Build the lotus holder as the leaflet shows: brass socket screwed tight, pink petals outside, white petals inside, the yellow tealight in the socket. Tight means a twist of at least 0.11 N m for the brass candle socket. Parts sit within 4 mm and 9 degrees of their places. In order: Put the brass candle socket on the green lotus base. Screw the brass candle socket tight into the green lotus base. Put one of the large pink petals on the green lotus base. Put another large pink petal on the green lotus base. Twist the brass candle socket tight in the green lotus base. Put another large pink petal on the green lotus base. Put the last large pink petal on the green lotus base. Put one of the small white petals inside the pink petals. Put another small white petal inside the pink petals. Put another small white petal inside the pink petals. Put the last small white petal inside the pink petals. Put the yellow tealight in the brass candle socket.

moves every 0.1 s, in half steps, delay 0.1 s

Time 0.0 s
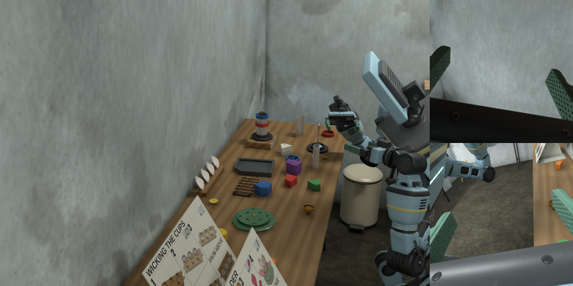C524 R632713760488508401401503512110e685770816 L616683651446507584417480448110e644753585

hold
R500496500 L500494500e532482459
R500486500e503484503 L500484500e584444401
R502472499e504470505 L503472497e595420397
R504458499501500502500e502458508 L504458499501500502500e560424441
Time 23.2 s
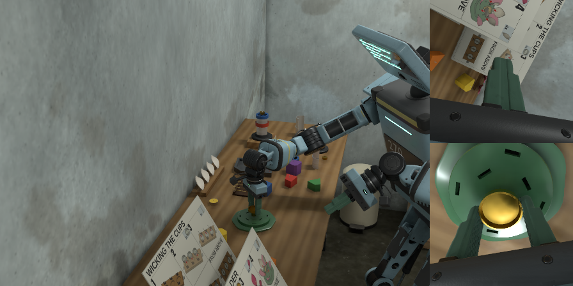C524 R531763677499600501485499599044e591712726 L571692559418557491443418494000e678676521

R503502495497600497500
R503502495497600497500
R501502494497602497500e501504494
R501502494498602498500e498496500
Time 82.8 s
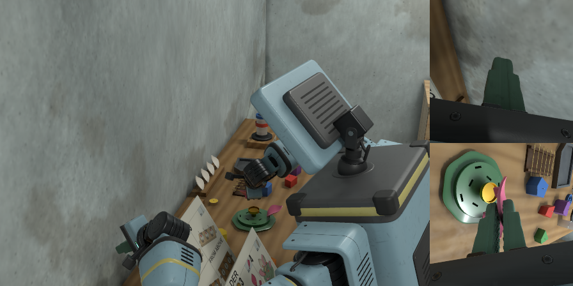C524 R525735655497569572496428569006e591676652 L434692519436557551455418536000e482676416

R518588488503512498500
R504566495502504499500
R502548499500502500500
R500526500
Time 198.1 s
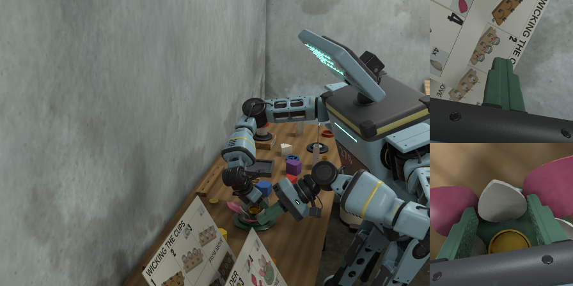C524 R540762685552578534553501415057e534681730 L523692547418557491443418494000e630676509

R489484494
R483466494499504504500
R483444502500510510500
R494428527502518519500
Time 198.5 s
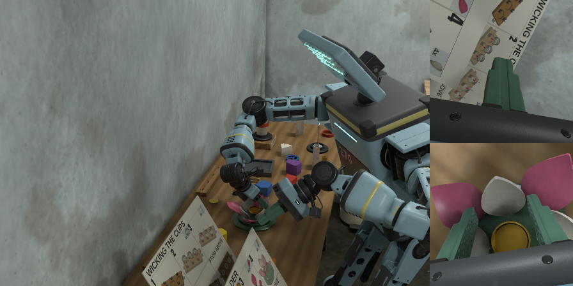C524 R537755685550580532550503413057e534676732 L523692547418557491443418494000e630676509

R513428564502530529500
R511438582500542537507e550434627
R483456580499548541500
R441478565497550540500
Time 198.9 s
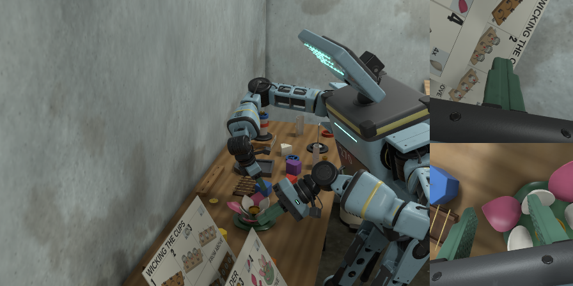C524 R537742700534592520521513403064e544663757 L523692547418557491443418494000e630676509

R402502546494548536500
R376518535491548533500
R367524531491546533500e506508510
R373526528491542531500
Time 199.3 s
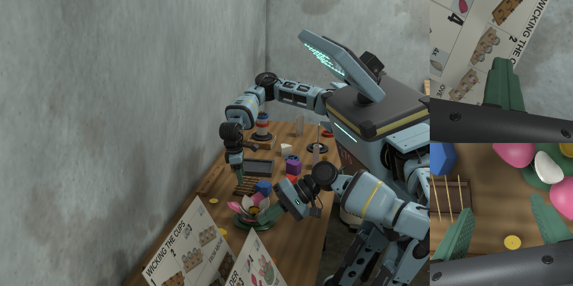C524 R513744708514599505483507402064e549664764 L523692547418557491443418494000e630676509

R393530524492536527500
R423538516496526520500
R462538506498512510500
R490530500
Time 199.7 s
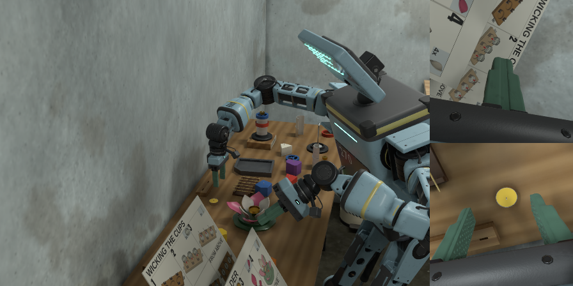C524 R496751712500600500463500407064e548668763 L523692547418557491443418494000e630676509

R500516500
hold
hold
R496512499
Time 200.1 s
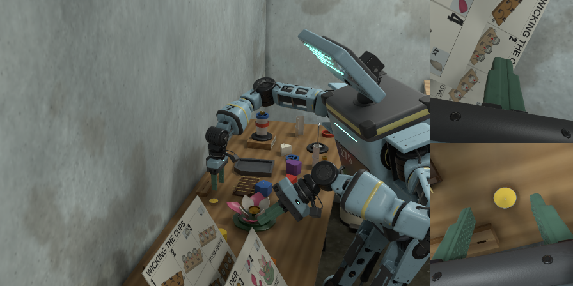C524 R496753712500600500464500407064e547669763 L523692547418557491443418494000e630676509

R491526502
R485544505502502500500
R478558506
R483560502
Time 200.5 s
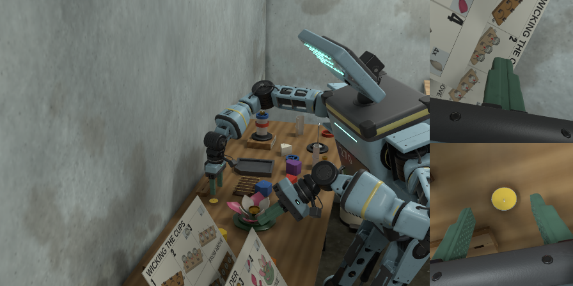C524 R493762713500600500463500407064e545674759 L523692547418557491443418494000e630676509

R489552502e490520479
R496540501
R498528502
R500516500
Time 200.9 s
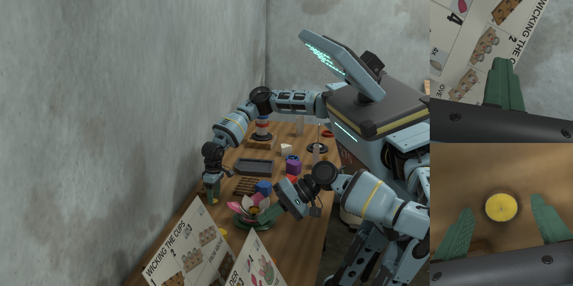C524 R491771713500600500463500407064e543678756 L523692547418557491443418493000e631676509

R500504500
hold
R500500500500500500460
R500500500500500500460
R500500500500500500460
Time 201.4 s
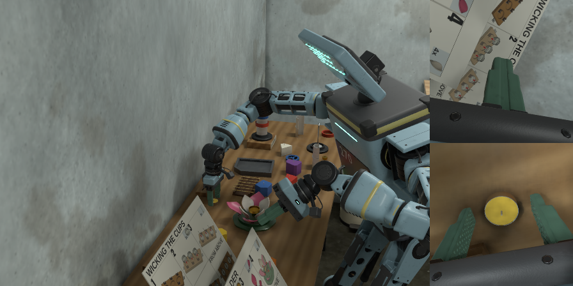C524 R491772713500600500463500407057e543678756 L523692547418557491443418494000e631676509

R500500500500500500460
R500500500500500500463
hold
hold
R500492500
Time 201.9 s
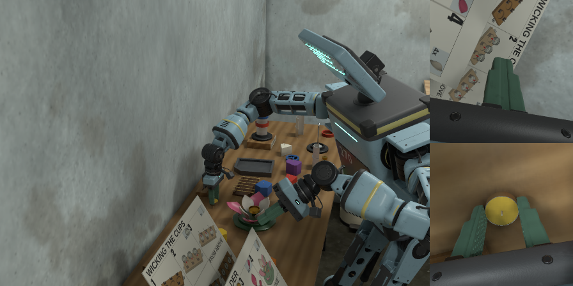C524 R491772713500600500463500407036e543678756 L523692547418557491443418494000e631676509

R500482500
R500470500
R500464500
R500468500
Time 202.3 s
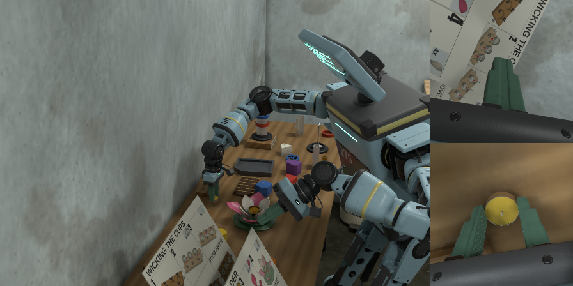C524 R491766713500600500463500407036e544675757 L523692547418557491443418494000e631676509

R502478500
R500488500
hold
hold
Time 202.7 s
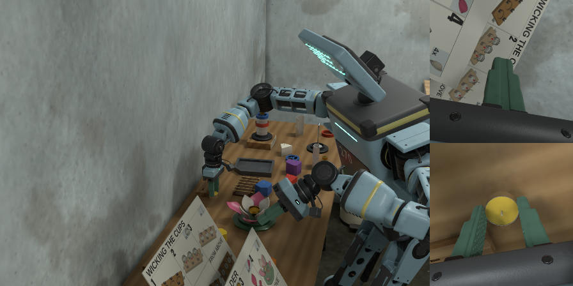C524 R491763713500600500463500407036e545674758 L523692547418557491443418494000e631676509

R500488500
R502472498
R513448488
R528430475
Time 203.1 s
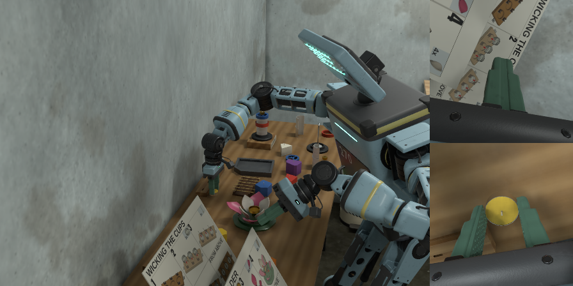C524 R493755711499600500463500407036e546671760 L523692547418557491443418494000e631676509

R545420461
R560420448e510454510
R570426439498498498500e504458501
R575436434e501462494
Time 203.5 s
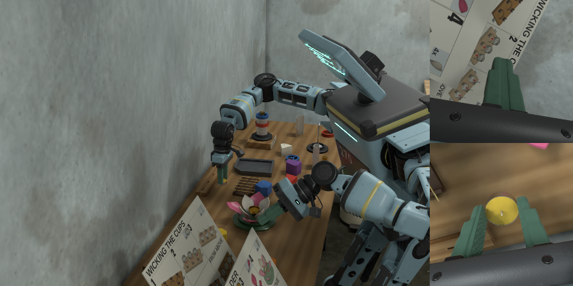C524 R504740702499600500463500407036e548662762 L523692547418557491443418494000e630676509

R583464428e493478484
R588494423500500498500e484490472
R587526427e474506460
R574538434e473508455
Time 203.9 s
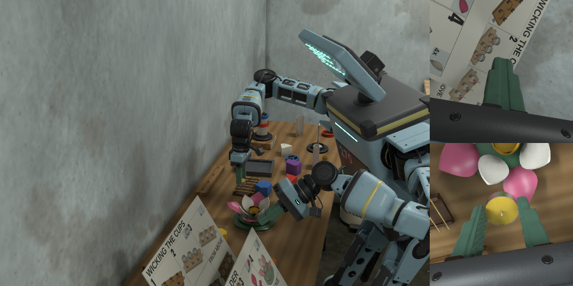C524 R523738686499600500463500407036e545659757 L523692547418557491443418494000e630676509

R553554454
R528560475
R510552490
R502536498
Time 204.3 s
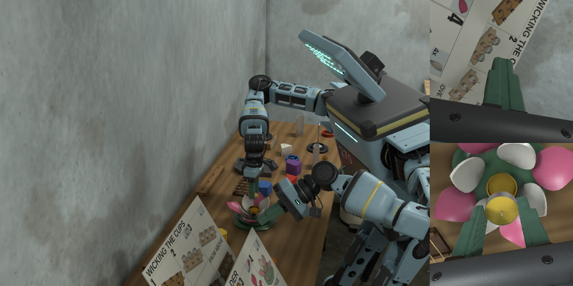C524 R530749679500600500464500407036e541664750 L523692547418557491443418494000e630676509

R500518500
R500506500
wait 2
R500502500
R500506500
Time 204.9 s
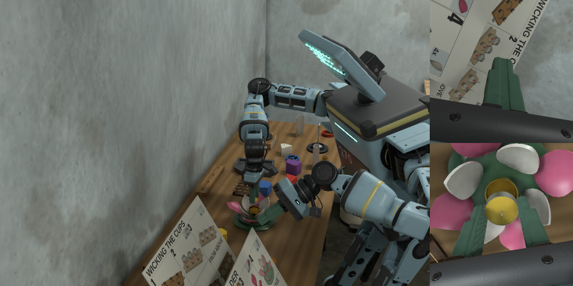C524 R530752679500600500464499407036e540666750 L523692547418557491443418494000e630676509

R502510500
R502512500
R500512498
R500512498
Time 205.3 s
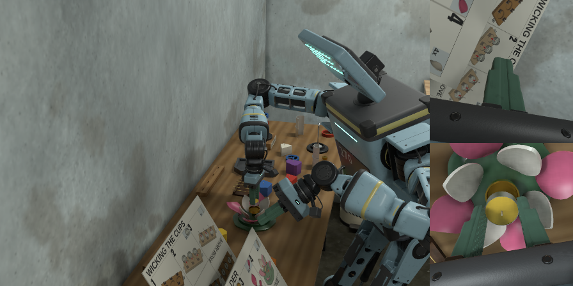C524 R531754679500600500464500407036e540667750 L523692547418557491443418494000e630676509

R500512498
R500510500
R500510500502502498500
R500512500
